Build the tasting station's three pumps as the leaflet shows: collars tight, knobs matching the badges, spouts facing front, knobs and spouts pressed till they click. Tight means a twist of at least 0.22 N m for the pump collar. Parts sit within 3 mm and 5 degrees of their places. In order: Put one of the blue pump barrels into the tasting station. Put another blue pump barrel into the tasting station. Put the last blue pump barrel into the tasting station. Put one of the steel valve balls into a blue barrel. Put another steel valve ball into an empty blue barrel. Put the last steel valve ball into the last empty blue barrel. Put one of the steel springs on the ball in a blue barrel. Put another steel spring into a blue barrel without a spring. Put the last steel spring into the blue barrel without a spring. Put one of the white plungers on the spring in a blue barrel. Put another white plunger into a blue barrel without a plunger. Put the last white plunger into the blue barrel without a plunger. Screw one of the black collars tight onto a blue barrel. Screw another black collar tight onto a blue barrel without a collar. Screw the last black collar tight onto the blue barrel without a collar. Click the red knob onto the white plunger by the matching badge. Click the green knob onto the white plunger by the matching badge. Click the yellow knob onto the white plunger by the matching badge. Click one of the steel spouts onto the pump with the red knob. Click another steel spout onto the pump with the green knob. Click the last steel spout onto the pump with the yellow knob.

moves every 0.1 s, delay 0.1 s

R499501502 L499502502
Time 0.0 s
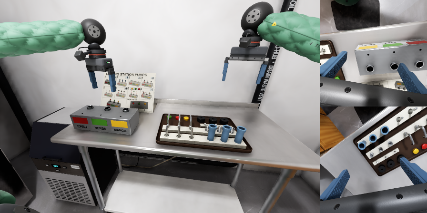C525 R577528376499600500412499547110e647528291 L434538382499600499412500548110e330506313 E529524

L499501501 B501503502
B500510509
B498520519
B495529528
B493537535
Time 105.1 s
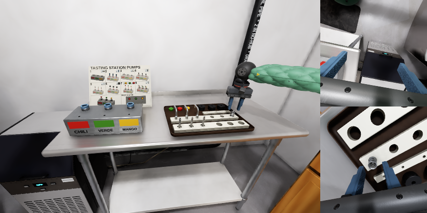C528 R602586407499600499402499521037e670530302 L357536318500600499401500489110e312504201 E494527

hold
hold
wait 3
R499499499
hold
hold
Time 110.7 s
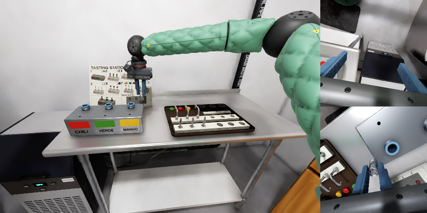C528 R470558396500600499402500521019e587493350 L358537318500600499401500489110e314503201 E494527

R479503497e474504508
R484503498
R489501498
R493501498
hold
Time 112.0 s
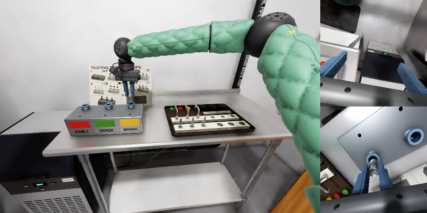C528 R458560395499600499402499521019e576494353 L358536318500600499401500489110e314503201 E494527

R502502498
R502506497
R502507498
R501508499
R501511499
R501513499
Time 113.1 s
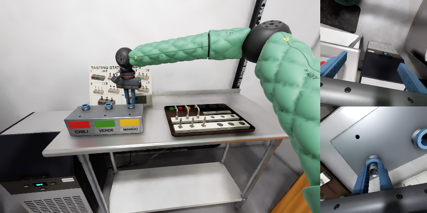C528 R458570394499600499402499521019e577498355 L358536318500600499401500489110e314503201 E494527

hold
R501499499500500500514
R501499499500500500513
hold
hold
R503494498
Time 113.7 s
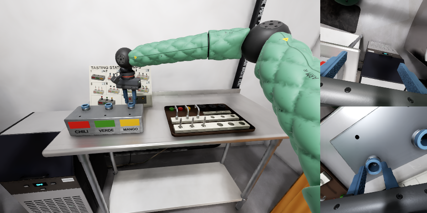C528 R458570394499600499402500521032e577498355 L358536318500600499401500489110e314503201 E494527

R504488498e497497499
R508486498e500495498
R514490497
R521494496
R527496495
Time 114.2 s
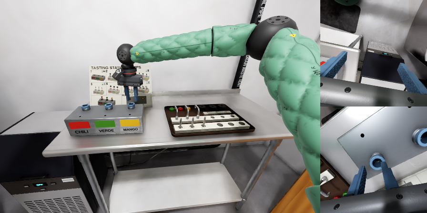C528 R461566394499600499402500521032e580496353 L358537318500600499401500489110e314503201 E494527

R533498494
R539500494e529503493
R544502493e533503490
R548503492e538506489
R551505492e540508488
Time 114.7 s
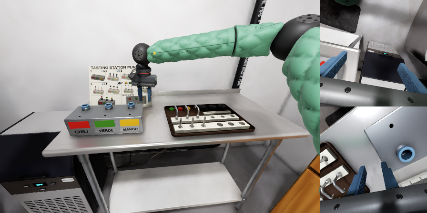C528 R479565391499600499402499521032e598496348 L358536318500600499401500489110e314503201 E494527

R552505492
R552506492
R552507492e540512483
R551507492e538511482
R551506492e537513481
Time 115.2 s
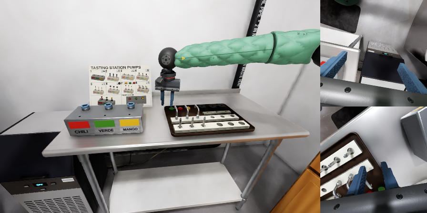C528 R507569387499600499402499521032e623501338 L358536318500600499401500489110e313503201 E494527

R549507493e536515480
R549508493e535516479
R546507492e532515479
R541506493e528515481
R535506494e523514484
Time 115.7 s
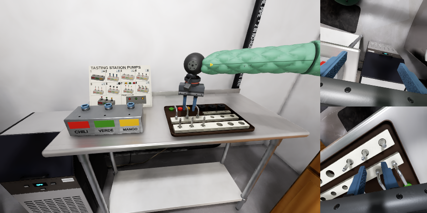C528 R534574384499600499402499521032e644508325 L358536318500600499401500489110e313504201 E494527

R530505495e518511486
R525504496
R520503497
R516502497
R511501498
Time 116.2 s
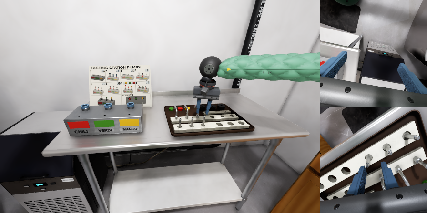C528 R549577382499600499402499521032e656515316 L357536318500600499401500489110e313504201 E494527

R507500499
hold
hold
hold
hold
R501505498
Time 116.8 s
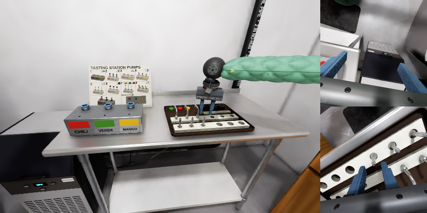C528 R552578381499600499402500521032e658516314 L357536318500600499401500489110e313504201 E494527

R501510498
R502513499
R502513500e498502504
R501512499
R500509498
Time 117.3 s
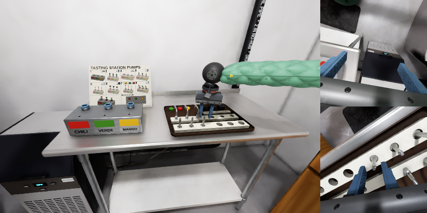C528 R552584381499600499402500521032e658518315 L357536318500600499401500489110e313504201 E494527

R501506498
R501503499
R501501499
hold
hold
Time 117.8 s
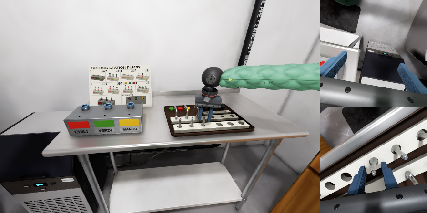C528 R552587381499600499402500521032e658519315 L357536318500600499401500489110e313504201 E494527

R501499499500500500468
hold
hold
hold
hold
hold
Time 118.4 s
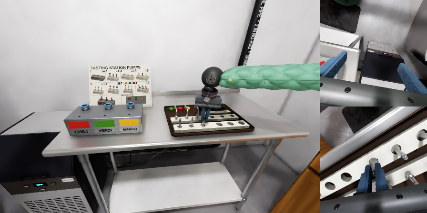C528 R552587381499600499402500521008e658519316 L357536318500600499401500489110e313504201 E494527

R501497499
R501486499
R501474500
R498466500e495487501
R495465500e492485503
R489468500e488484507
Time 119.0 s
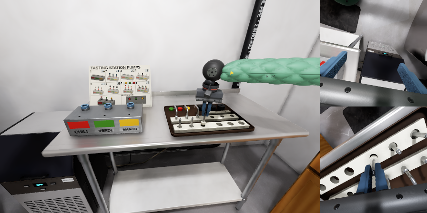C528 R551578381499600499402499521008e657516315 L357536318500600499401500489110e312504201 E494527

R482472500e485484510
R475475500e479483515
R468477501e474482519
R461478502e468480523
R455479502e463479525
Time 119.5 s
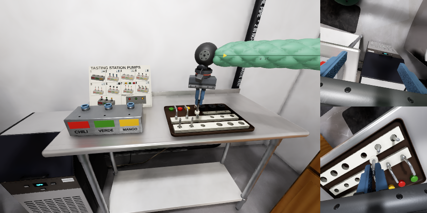C528 R539563382500600499402500521008e648506320 L357536318500600499401500489110e313504201 E494527

R451481501e459480526
R450484501e457482525
R450487502e456485525
R449489502e454487525
R449490502e452488524
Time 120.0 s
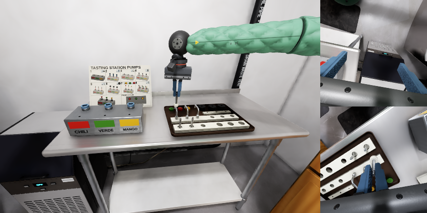C528 R512554383500600499402500521008e627495332 L358537318500600499401500489110e313503201 E494527

R448491502e450489522
R448493502e450492521
R448494502e449495520
R448494502501500501500e449496518
R447495502e446497517
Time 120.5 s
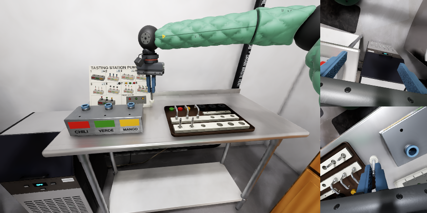C528 R483550385500600499402500521008e601488343 L358537318500600499401500489110e314503201 E494527

R448496501e446499515
R448498501e444501514
R447499501e443503513
R447499502e442505511
R448500502e443507509
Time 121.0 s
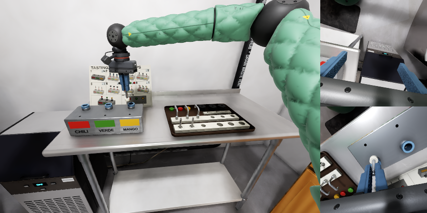C528 R453549386500600499402500521008e573486349 L358536318500600499401500489110e314503201 E494527

R449501501e441509508
R450501502e443510505
R451502502e442512503
R455503502e447513502
R460503502e451514501
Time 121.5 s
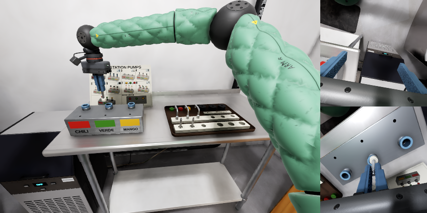C528 R424550388500600499402500521008e545489351 L359536318500600499401500489110e314503201 E494527

R466503501e456515500
R472504500e462515499
R477504500e466514499
R483503500e472512499
R489502500
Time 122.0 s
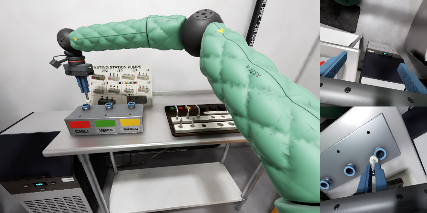C528 R405553389499600499402500521008e526493350 L359536318500600499401500489110e315502201 E494527

R493500500
hold
R500499499
hold
hold
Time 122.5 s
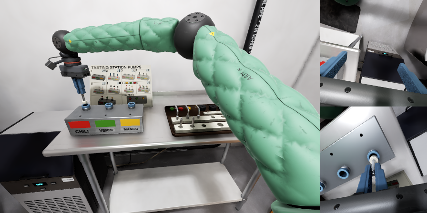C528 R401555389499600499402499521008e522495350 L359536318500600499401500489110e315502201 E494527

R502502499
R502505498
R502507498
R501507499
R501511499
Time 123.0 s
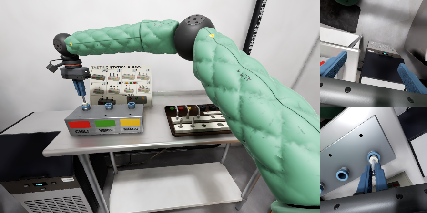C528 R401558389499600499402499521008e522496351 L359536318500600499401500489110e315502201 E494527

R502514498
R502512499
R502508499
R501504499
R501500499
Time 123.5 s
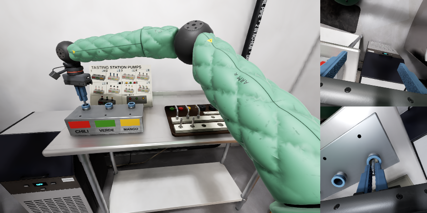C528 R401564389499600499402499521008e522499352 L359536318500600499401500489110e315502201 E494527

hold
hold
R501499499500500500524
hold
hold
hold
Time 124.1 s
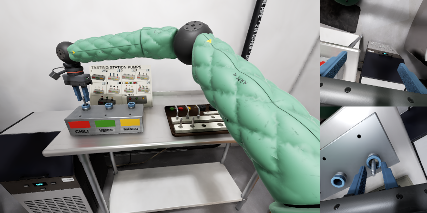C528 R401564389499600499402500521032e522499352 L359536318500600499401500489110e315502201 E494527

R502491498
R502480498
R503475499e492495495
R507479498
R512486498
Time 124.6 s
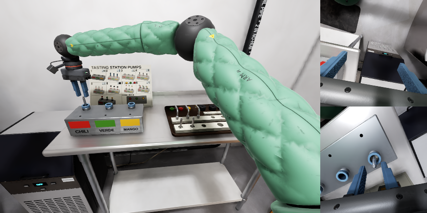C528 R402557389499600499402499521032e522496351 L359536317500600499401500489110e315503201 E494527

R518492498
R524496498
R532498497
R539500496e529498505
R545501496e535497504
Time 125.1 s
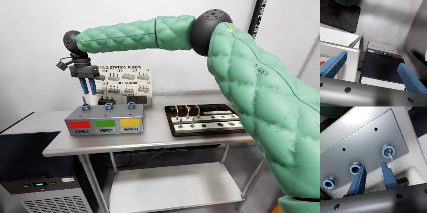C528 R414555388499600500402499521032e534493351 L359537318500600499401500489110e315502201 E494527

R549503495e539499504
R553505495e543502504
R554507496e544503503
R553508496e543504501
R552508495e542505500
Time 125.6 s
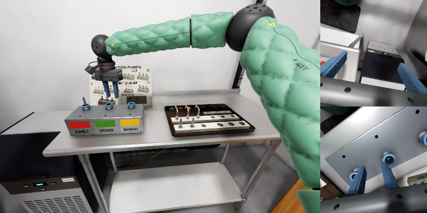C528 R442559386499600500402499521032e560490352 L359537318500600499401500489110e314503201 E494527

R553509495e543506498
R553509495e543507497
R552508495e542508495
R552508495e542509494
R553510495e542511492
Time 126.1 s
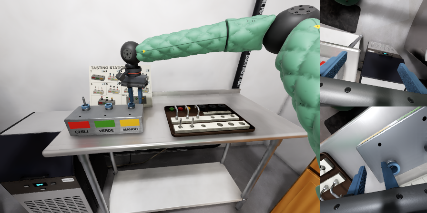C528 R473565384499600500402499521032e593492348 L358537318500600499401500489110e314503201 E494527

R553511495e542511490
R553510495e542512489
R552508495e541512488
R552509495e540513486
R552510495e540514484
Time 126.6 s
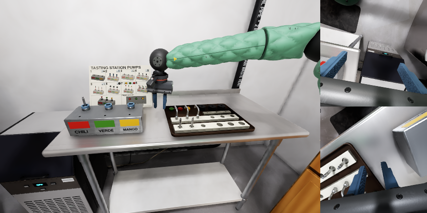C528 R498570382499600500402499521032e614496341 L358537318500600499401500489110e313503201 E494527

R550509496e538515483
R548507496e535515483
R542506496e530514485
R537506496e526512486
R532506496e521511488
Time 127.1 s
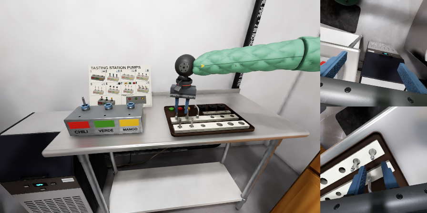C528 R523575380499600500402499521032e636504330 L358537318500600499401500489110e313504201 E494527

R527504497e517510490
R522503498e513508492
R516502499
R511501499
R507500499
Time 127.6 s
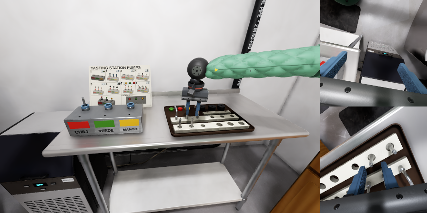C528 R535578380499600499402499521032e646508323 L358537318500600499401500489110e313504201 E494527

hold
hold
hold
R502504499
R502510499
R502513500
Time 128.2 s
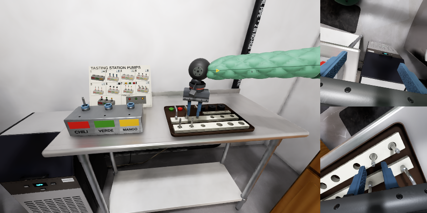C528 R536579380499600499402500521032e647509323 L358537318500600499401500489110e313504201 E494527

R502513500
R501512499
R501510498e497502504
R501506498
R501503499
